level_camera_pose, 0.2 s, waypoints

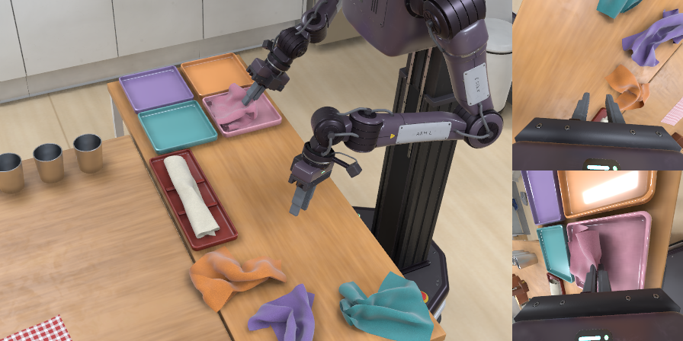R 10 1297 1733, -56 80 -19, 73 59 34, 2. L 127 1215 1235, -24 95 -21, -55 -31 -78, 30. Base. Camera 1339, 2 67 74, 100 -3 0
R502824683444580481573559534002 L532804559476595479445469422030 B500500500

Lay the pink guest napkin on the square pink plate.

R505826685442579479571561534002
